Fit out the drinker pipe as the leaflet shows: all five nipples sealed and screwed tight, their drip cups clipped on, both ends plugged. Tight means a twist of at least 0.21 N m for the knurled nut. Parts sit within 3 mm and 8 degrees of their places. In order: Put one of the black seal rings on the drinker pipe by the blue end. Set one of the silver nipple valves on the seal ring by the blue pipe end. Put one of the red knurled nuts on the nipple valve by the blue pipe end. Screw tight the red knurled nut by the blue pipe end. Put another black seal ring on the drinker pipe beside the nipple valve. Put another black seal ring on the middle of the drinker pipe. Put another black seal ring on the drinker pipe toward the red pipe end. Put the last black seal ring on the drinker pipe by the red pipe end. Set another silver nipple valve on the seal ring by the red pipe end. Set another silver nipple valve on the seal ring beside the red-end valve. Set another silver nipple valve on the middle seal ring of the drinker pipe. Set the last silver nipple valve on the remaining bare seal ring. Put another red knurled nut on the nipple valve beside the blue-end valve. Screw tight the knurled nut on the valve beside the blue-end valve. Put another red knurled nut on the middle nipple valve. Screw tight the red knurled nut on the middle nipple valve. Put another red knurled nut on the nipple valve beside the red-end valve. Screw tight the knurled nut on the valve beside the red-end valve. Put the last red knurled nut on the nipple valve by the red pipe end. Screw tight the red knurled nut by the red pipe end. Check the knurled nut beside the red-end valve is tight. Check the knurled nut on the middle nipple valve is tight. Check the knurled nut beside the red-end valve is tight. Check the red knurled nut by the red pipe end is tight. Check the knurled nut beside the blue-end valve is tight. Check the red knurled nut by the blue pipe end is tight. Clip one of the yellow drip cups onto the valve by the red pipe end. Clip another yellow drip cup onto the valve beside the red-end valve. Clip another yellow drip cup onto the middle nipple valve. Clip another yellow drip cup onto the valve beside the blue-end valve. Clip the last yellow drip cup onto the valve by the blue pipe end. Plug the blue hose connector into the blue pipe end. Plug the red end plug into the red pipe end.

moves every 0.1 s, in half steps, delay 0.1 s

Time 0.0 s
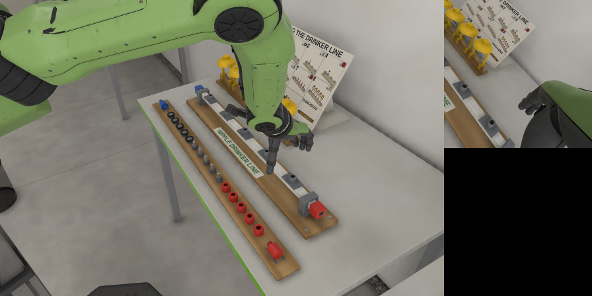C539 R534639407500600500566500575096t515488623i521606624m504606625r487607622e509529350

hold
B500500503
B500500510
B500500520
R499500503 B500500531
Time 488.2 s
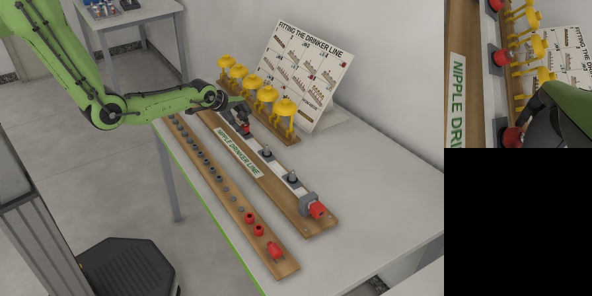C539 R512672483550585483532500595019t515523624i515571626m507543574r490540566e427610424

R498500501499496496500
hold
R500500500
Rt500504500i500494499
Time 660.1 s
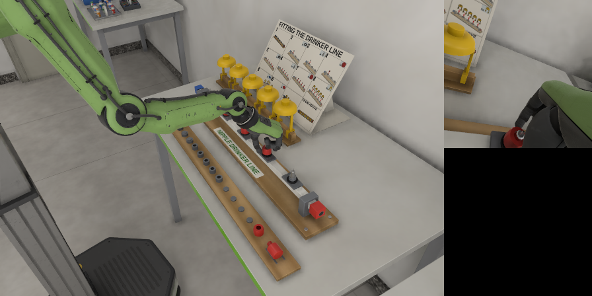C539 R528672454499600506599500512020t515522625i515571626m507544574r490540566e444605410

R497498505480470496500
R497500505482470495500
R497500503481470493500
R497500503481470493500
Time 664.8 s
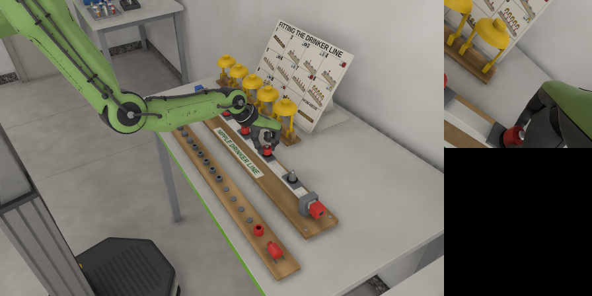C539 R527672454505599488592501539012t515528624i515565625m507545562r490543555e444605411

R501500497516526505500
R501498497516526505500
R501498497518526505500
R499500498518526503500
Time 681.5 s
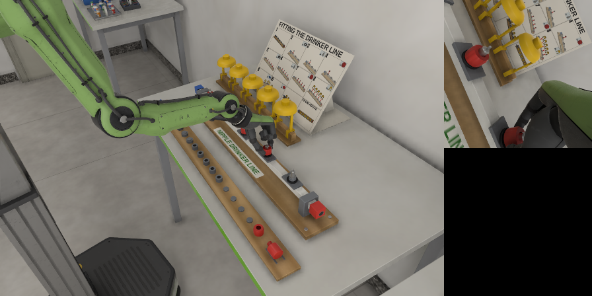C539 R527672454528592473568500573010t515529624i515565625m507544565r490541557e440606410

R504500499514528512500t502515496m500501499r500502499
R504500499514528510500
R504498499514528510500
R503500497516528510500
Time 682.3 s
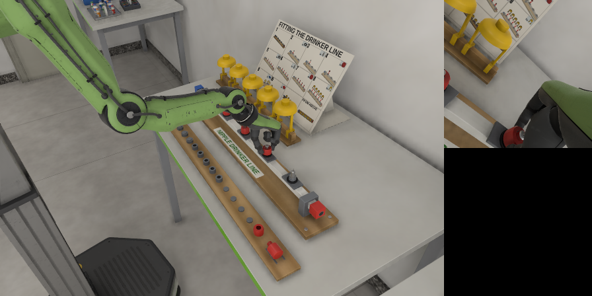C539 R527672454506599486591501542011t515529624i515565625m507545563r490543556e444605412

R501500497516528505500
R501500497518528505500
R501500497518526503500
R501500497518526503500
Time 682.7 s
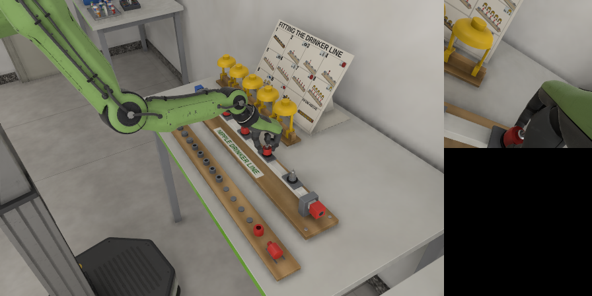C539 R527672454500600498597501523011t515529624i515565625m507545563r490543556e444604411

R501500497520526502500
R501500497520526502500
R501500497521524500500
R501500496521524500500
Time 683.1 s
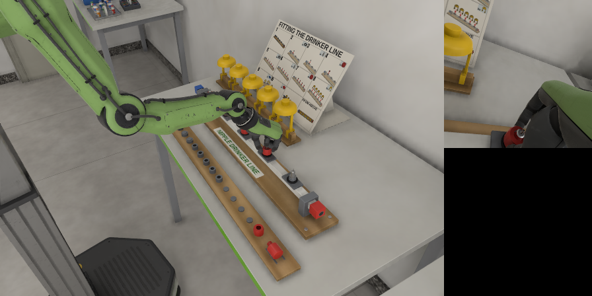C539 R527672454499599511600500505011t515529624i515565625m507545563r490543556e443605409

R499500496523524499500
R499500496525522499500
R497500497524520497500
R497502497526518496500t503517495i502485496
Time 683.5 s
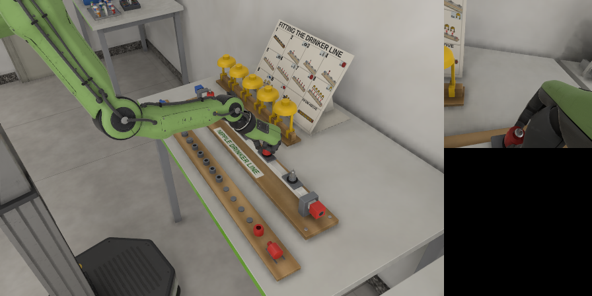C539 R527672454503596527599500488011t514528624i515564625m507545563r490543556e441605406

R497502497524516495500
R499502496522514495500
R499500496516510497500
R499500498
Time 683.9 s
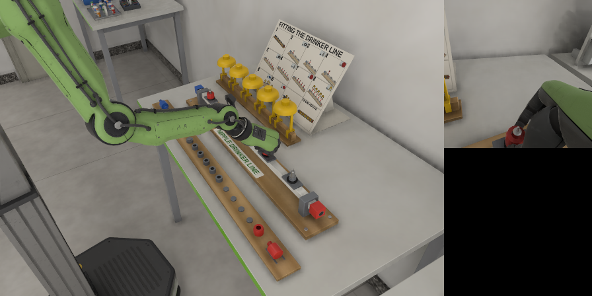C539 R527672454510590542597500477011t514529624i515565626m507545563r490543556e439606403

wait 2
Rt503512497i502489497
Rt501504499i501496499
Rt500499500i500501500
Rt500498500i500502500
Rt500497500i500503500
Rt500496500i500504500
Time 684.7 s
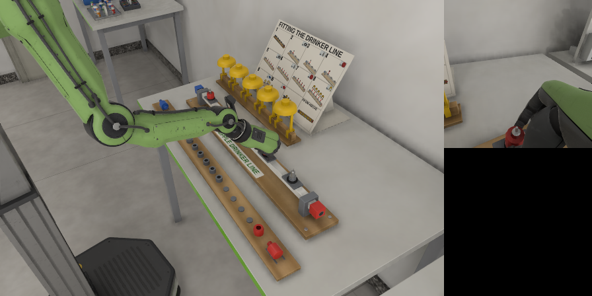C539 R527672454511589545597500475015t514526624i515567626m507545563r490543556e438606402

Ri500504500m500499505r500498504
Rm500499506r500497506
Rt501499500m499500507r500497507
Rt501500500m499500506r500499506
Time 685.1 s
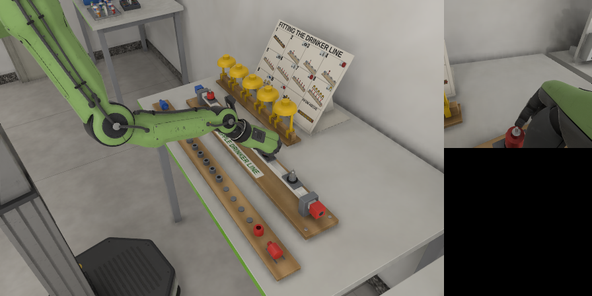C539 R527672454511589545597500475020t514523624i515571626m507544568r490541560e438606402

R500500500498498501500m500500505r500500504
R501500502490494501500
R501498504480488504500m500500502r500500501
R502498506473482506500
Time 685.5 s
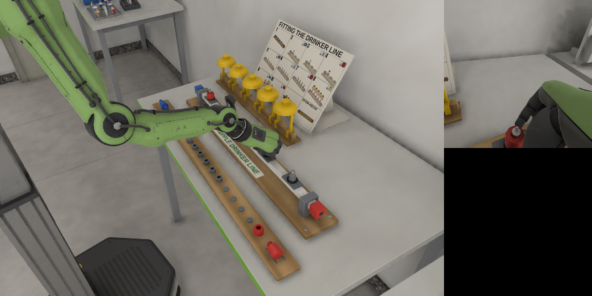C539 R527672454510591541597500477020t515523624i515571626m507544573r490540565e438606403

R502498508470480505500
R502498506472476504500
R501498504473476502500
R501498504475474501500
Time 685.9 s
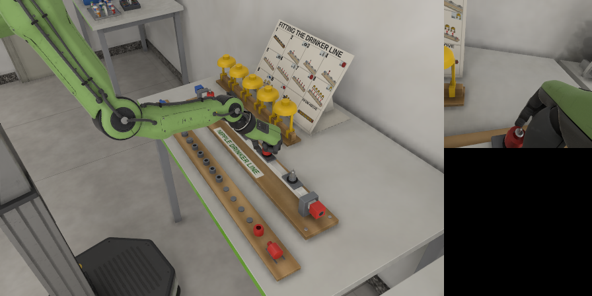C539 R527672454502597523600500492020t515523624i515571626m506543574r490540566e441605407

R499500504475472501500
R500500506477472499500
R499500504479470498500
R499500504480470496500
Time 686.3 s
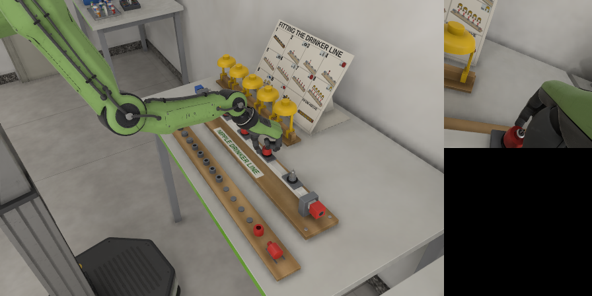C539 R527672454499600506599500512020t515523624i515571626m506543574r490540566e443605410

R499500504480470496500
R499500503482470495500
R497500503481470493500
R497500503481470493500
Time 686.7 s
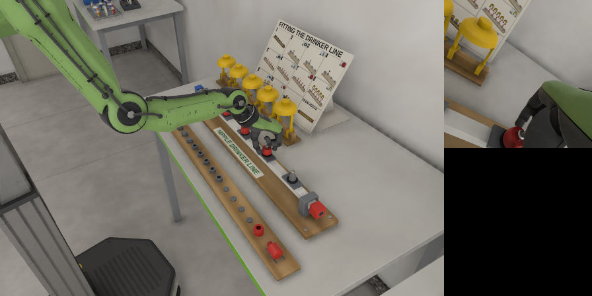C539 R527672454503600492594500533020t515523624i515571626m506543574r490540566e444604411

R497500505483470493500
R497500505482468491500
R497502503482468489500
R497500503484470488500
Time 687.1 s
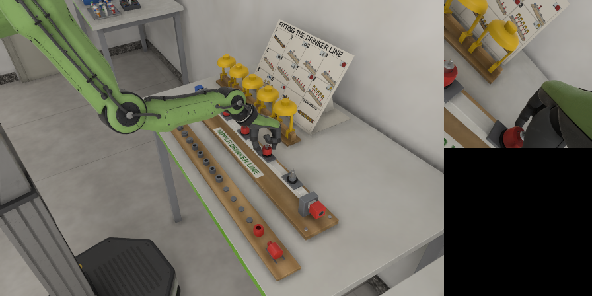C539 R527672454512597480585501553020t515523624i515571626m506543574r490540566e443605412

R495500504486470488500
R494502502485470486500
R494504502485470486500
R496502501485470486500
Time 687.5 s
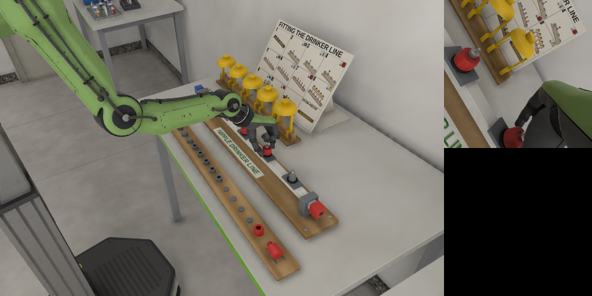C539 R527672454526593474571500570020t515523624i515571626m506543574r490540566e441606411

R496500501486470483500
R496502499486472481500
R493504498488472481500
R495502497488476483500
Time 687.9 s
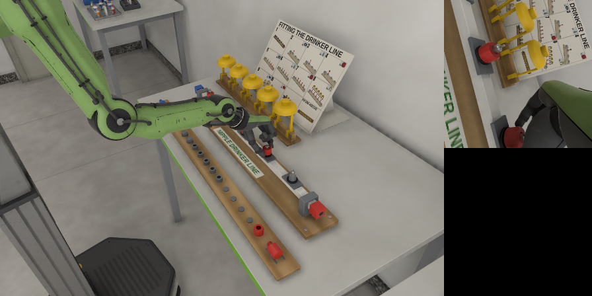C539 R527672454542586472555500583020t515523624i515571626m506543574r490540566e438607409

R495502497491480484500
R498500501495488489500
hold
hold
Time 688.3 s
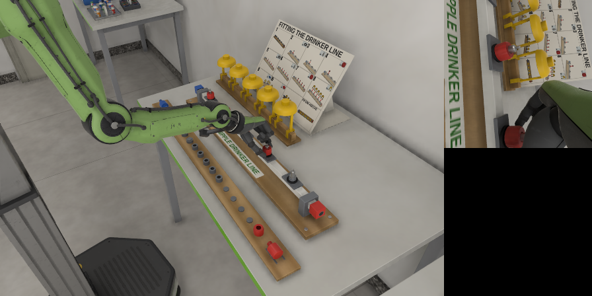C539 R527672454553580473545500589020t515523624i515571626m506543574r490540566e435608407

hold
Rt500505500i500493500
hold
Rt500505500i500493500
Rt500505500i500498499
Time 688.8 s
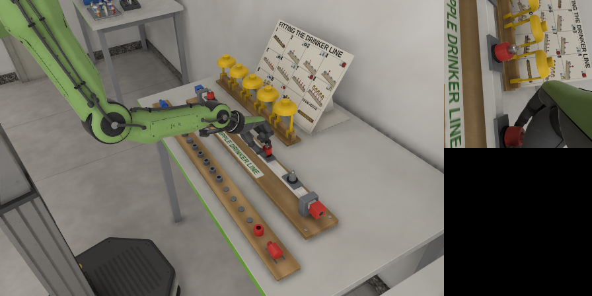C539 R527672454553580473545500589014t515527625i515568626m506543574r490540566e435608407

Rt500503499i500493498
Rt501509497i502487496m500500498r500500498
Rt502514496i503481495m500500497r500500497
Rt501515496i503481495m500500497r500500497
R500498500501504504500m500500497r500500497
R500498500505510509500m500500497r500500497
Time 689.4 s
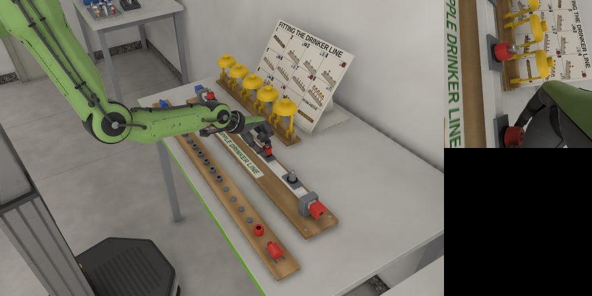C539 R527673454553580473545500589012t515528624i515566626m506544571r490540563e435608407

R502498499509518514500m500500497r500500497
R502498499509522516500m500500497r500501497
R502498499510524518500
R502498499512526517500t502516496m500500497r500501498
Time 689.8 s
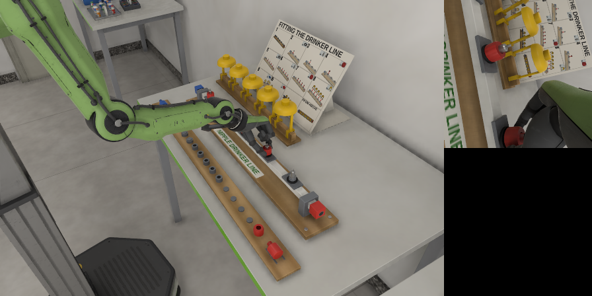C539 R527673454543586472554500584012t514528624i515565626m506544568r490540559e437607409

R504498499513526515500
R504498499513526515500t503516496m500500497r500501498
R502498499513526515500
R504498499512526513500
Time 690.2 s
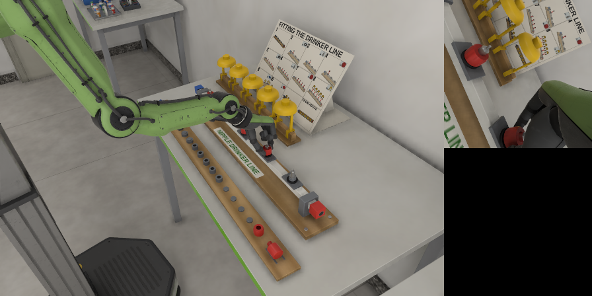C539 R527673454528592473569500573012t514528624i515565626m507544564r490542557e440606410

R504498499514526512500m500501499r500501499
R504498499514528510500
R502498499514528510500
R502498499514528510500t504516495i502484495
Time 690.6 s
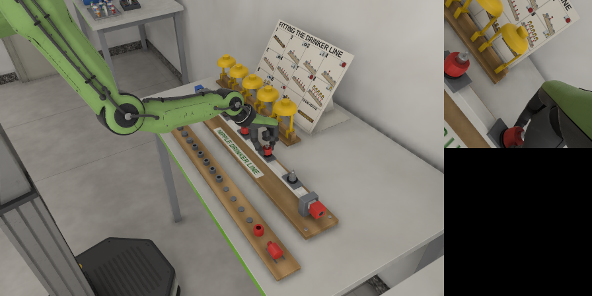C539 R527672454515596478581500558012t514528624i515565626m507545563r490543555e442605411

R501498497515528508500
R501498497515528508500
R501498497516526505500
R501498497516526505500
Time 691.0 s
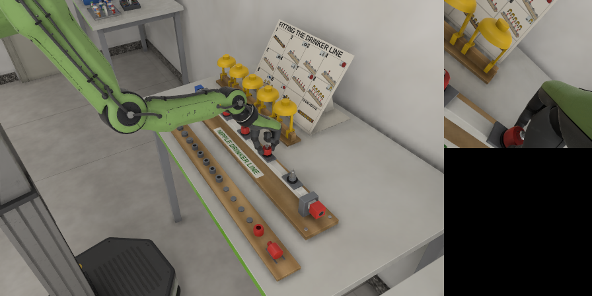C539 R527672454505599487591501541012t514528624i515565626m507545563r490543555e444605412

R501498497516526505500
R501498497516528505500
R501498497518528505500
R499500498518526503500t504513497i502487496
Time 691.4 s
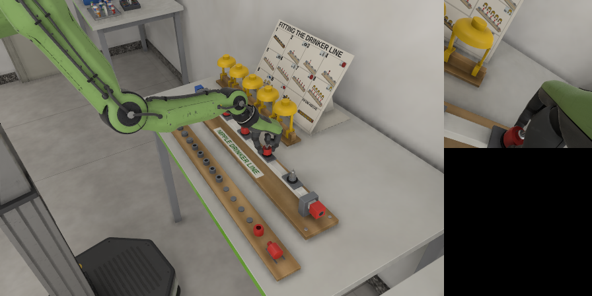C539 R527672454500600498597501523012t514528624i515564626m507545563r490543555e444604411

R499500498520526502500t504511497i501489497
R499500498520526502500t504507498i501493498
R499500498521526500500m500500501r500500501
R499500498521524500500
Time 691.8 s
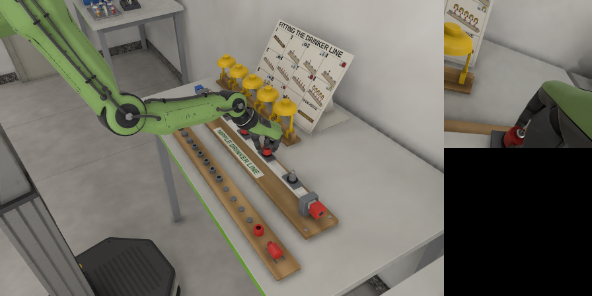C539 R527673454499599512600501505012t515528624i515565626m507545563r490543555e443605409

R499500496522522497500
R499500496524522497500
R498500494524522497500
R498500494524520497500
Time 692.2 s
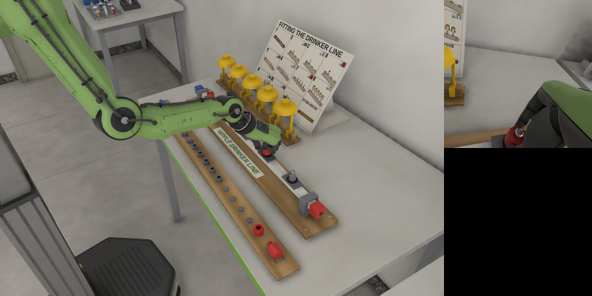C539 R527673454503596527599500488012t515528624i515565626m507545563r490543556e441605406

R499500496524516495500
R497500497522512495500
R497500499516508497500
R499500498508504498500t501507499m500500501r500499501
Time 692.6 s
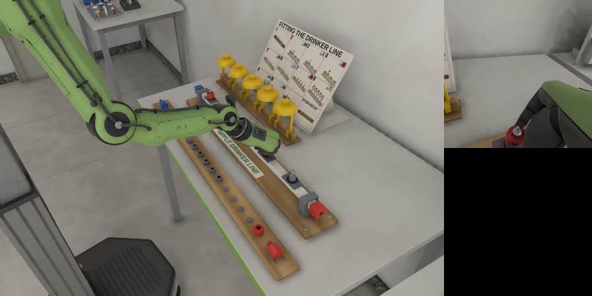C539 R527673454510590542597500477012t516528624i515565626m507545563r490543556e439606403

hold
hold
hold
Rt501503499i501496499
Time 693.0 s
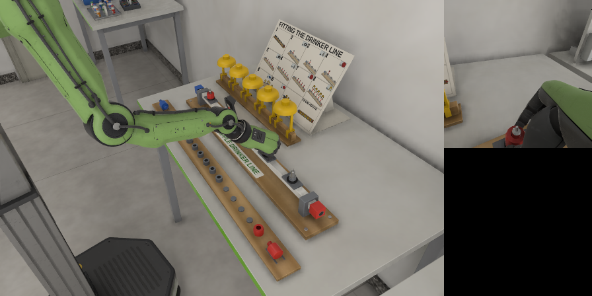C539 R527673454511589545597500475013t516527624i515565626m507545564r490542557e438606402

Rt500499500i500499500
Rt500498500i500502500
Rt500497500i500503500
Rt500497500i500504500
Ri500504500m500500501r500500501
Rm500499505r500499505
Rm500499507r500498506
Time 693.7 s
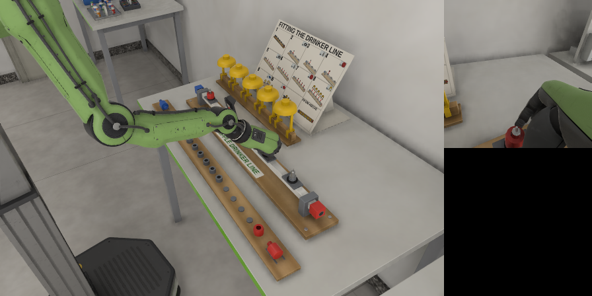C539 R527673454512589545597500475019t515523624i515570626m507545565r490542558e438606402

R499498503494498502500m500499507r500499505
R501498504485492505500r500499504
R502496506476486505500
R502498506472480504500m499500502r500500502
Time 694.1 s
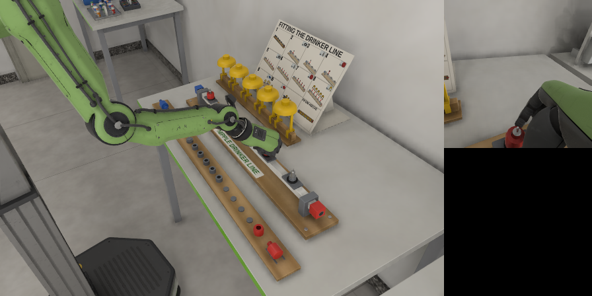C539 R527672454508592539598500478019t515523624i515571626m507543573r490540565e439606403

R502498508470478505500
R502500506472476504500
R502500506473474502500
R499500504475472499500
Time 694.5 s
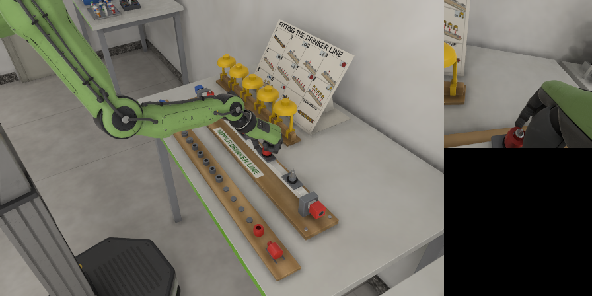C539 R527672454501598521600500494019t515523624i515571626m506543574r490540566e442605407

R499498504477472499500
R499498504479472498500
R499500504479472498500
R499500504478470496500
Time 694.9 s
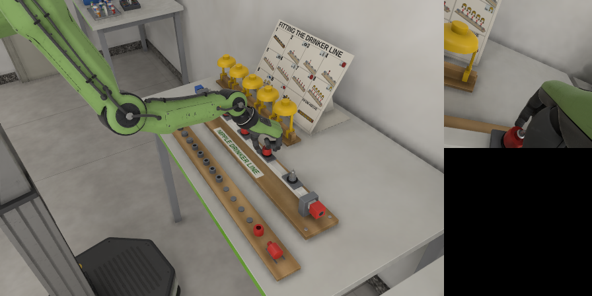C539 R527672454499600504599500514019t515523624i515571626m506543574r490540566e444605410

R497500503480470496500
R497500503481470493500
R497500503481470493500
R497500503482468491500
